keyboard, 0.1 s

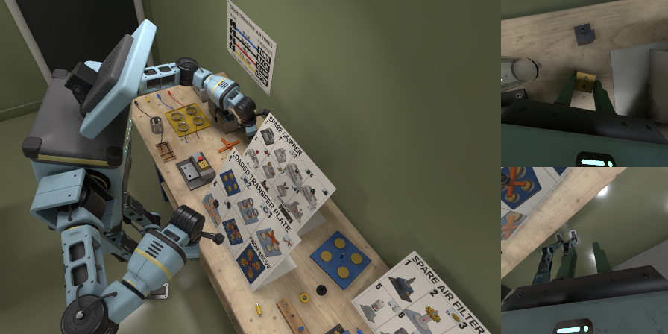R -117 999 427, 0 100 0, 10 0 -100, 31. L 95 1126 1042, 28 96 4, 14 0 -99, 34. Base. Camera 1170, 5 79 62, 100 -6 0

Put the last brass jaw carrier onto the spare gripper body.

L> a4 r19 q1 x10
